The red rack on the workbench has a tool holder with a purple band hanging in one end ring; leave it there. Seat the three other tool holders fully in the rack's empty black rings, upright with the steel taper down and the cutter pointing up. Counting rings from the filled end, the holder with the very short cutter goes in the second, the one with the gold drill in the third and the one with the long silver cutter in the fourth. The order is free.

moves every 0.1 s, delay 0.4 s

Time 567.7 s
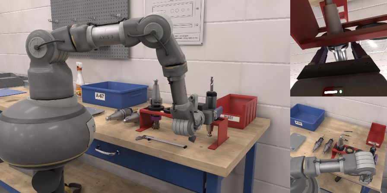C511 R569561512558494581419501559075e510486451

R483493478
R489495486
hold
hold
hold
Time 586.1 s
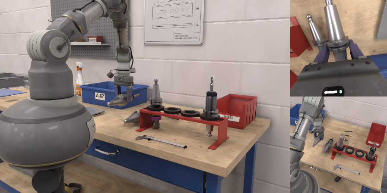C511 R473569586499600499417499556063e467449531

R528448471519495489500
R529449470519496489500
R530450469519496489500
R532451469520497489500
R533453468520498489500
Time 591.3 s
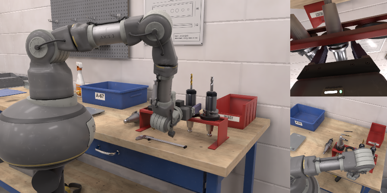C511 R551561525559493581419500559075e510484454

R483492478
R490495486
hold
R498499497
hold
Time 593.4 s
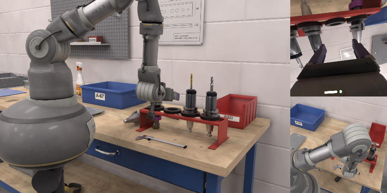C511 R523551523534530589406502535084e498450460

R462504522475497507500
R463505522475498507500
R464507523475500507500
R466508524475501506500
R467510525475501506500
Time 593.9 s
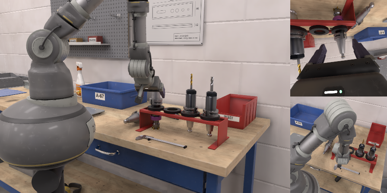C511 R508551531521560577403502525084e484433475

R470511526475502507500
R473512528476503507500
R476513529476504507500
R479514531476505507500
R484515532476505507500
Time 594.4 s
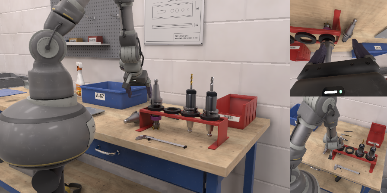C511 R494554540514584552403502524084e470424490

R489516532477506508500
R493517534478507508500
R499520539481510508500e521542539
R506524545485513507500e521548541
R515526549491515504500e519550538
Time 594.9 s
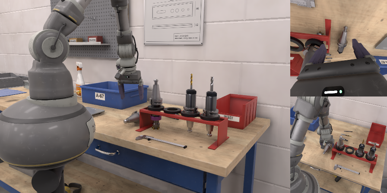C511 R485560552507598520404501529084e467427504

R521527547496516502500e515547534
R522524538499514500500
R519519527500510500500
R513512516501506499500
hold
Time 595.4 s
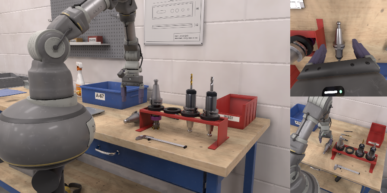C511 R485568568498600495410500543084e475444519

hold
hold
hold
hold
hold
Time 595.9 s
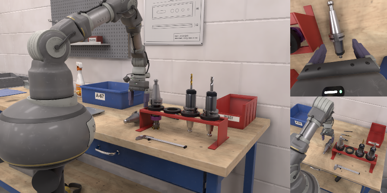C511 R492576579496600493416501555084e478456527

R500509498
R501519498
R501530497500501501500
R501536497
R501535496
R500529497
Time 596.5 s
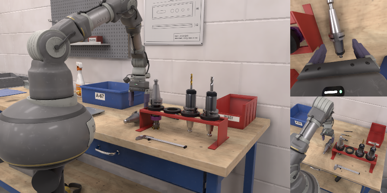C511 R492577579497600494416501555084e478456527

R500518498
hold
hold
hold
hold
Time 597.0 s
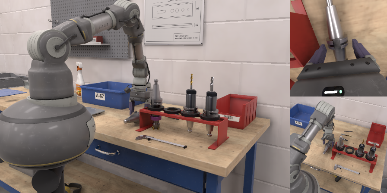C511 R492590578496600494417500556084e481464530

R500500500500500500460
R500499500500500500460
R500499500500500500460
hold
R500500500500500500460
R500500500500500500490
R500496500500500500490
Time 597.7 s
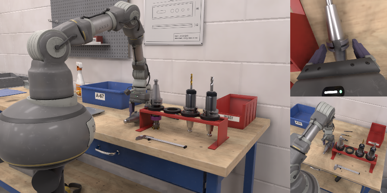C511 R492591578496600494417500556082e481466531

R500488500500500500490
R500476499
R500461499
R499456499
R499456499
R500466500
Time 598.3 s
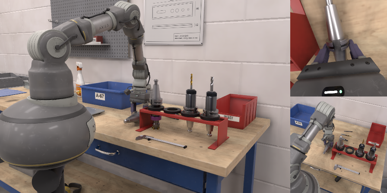C511 R493590578496600494417500556063e481466531

R500478500
hold
hold
hold
hold
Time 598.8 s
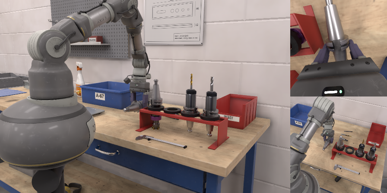C511 R492576578496600494417500556063e479455526

hold
hold
R499496499
R499495498
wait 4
R499487497501499499500
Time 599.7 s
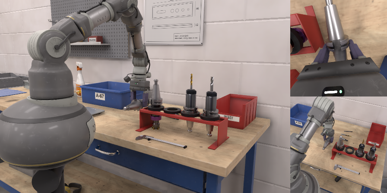C511 R492575578496600494417500556063e479454526

R498477495503497498500
R498464491508495495500
R498457488513493492500
R500452486516492490500
R501450485518492490500
R502450484519492490500
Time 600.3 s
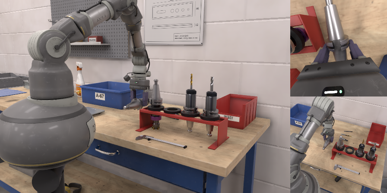C511 R492573577497600495416500555063e478452524

R503451483519493490500
R505451482520493490500
R506451482520493490500
R509452481521493490500
R510453480521494491500
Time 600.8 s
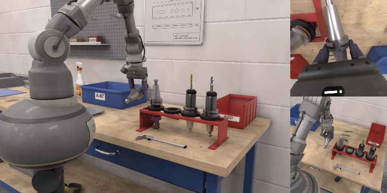C511 R493556573509598518411500546063e470433511

R512455480520495492500
R514457479520495492500e497491445
R517459478520496492500e499496446
R519461477521496492500e500499447
R524463474522497493500e503503449
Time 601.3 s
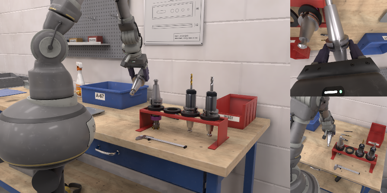C511 R496537566519586547407500537063e462420491

R528465472523498493500e507507452
R533472471524499493500e515512457
R536480470524501493500e523520459
R539491472524503492500e535530462
R540502473523505492500e543538464
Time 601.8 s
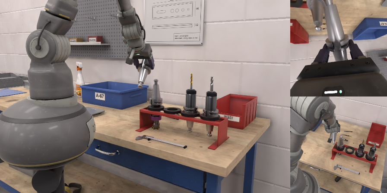C511 R503522557524567570405501531063e462417469

R537512477522507492500e551549468
R534520480522509492500e554556472
R530525484521512492500
R526529487519513492500
R521531490517515492500
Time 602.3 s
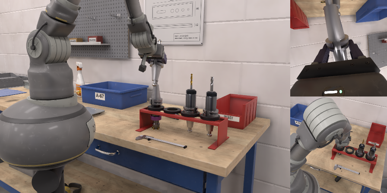C511 R517515546530538588405500532063e472425452

R518532492514515492500
R512530495510514494500
R508526496506511497500
R504516498
R501507499501503499500
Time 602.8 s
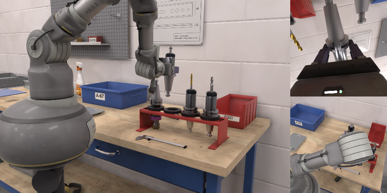C511 R530525540546508588411500546063e493449443

hold
hold
hold
hold
R498506500
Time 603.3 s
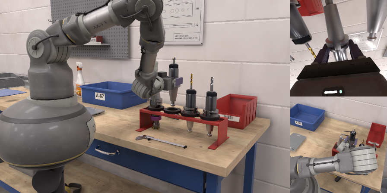C511 R534535538558498581419500558063e502466443

R497516500
R497529501
R498538501500500500500
R499543501
R499544500
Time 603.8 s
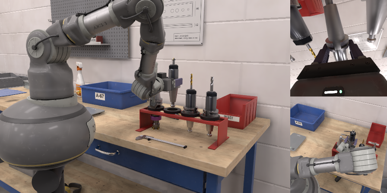C511 R533537538559498581419500559063e503467444

R498538500
R498530500
R499521500
R499514500
R499508500
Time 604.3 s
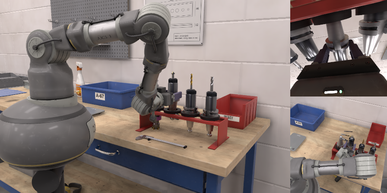C511 R533553538558498581419500558063e507481445

hold
hold
hold
R499499500500500500514
R499499500500500500512
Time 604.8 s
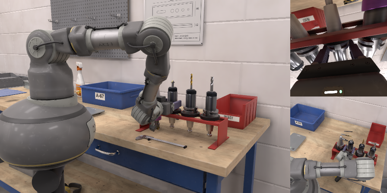C511 R533561539559499581419500559063e509490447

hold
hold
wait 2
R499500498
R495498493
R489496486
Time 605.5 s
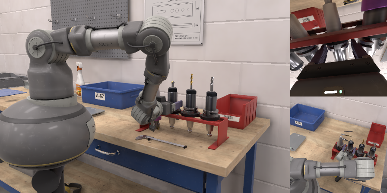C511 R533561539558499581419500558075e509490447

R481491475
R474486466
R473476462
R473469464
R479468472
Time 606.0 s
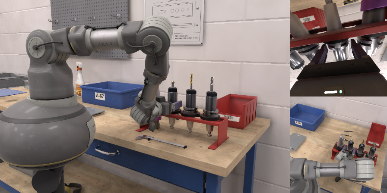C511 R532561537559499581419500559075e509490446

R484473480
R491482488
hold
R498496498
hold
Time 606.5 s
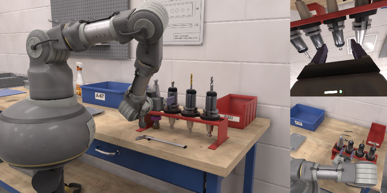C511 R522552523559499581419500559075e504480435

hold
hold
hold
hold
hold
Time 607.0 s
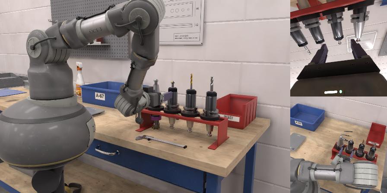C511 R519548520559499581419500559075e501476433

hold
hold
hold
hold
hold
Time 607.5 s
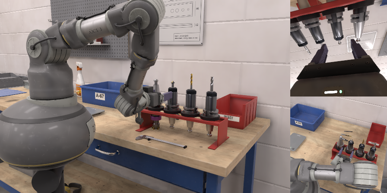C511 R519548520559499581419500559075e501476433

hold
hold
hold
hold
hold
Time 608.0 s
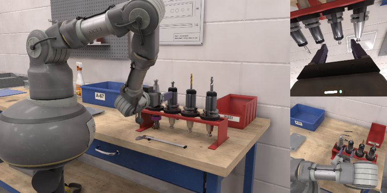C511 R519548520559499581419500559075e501476433

done
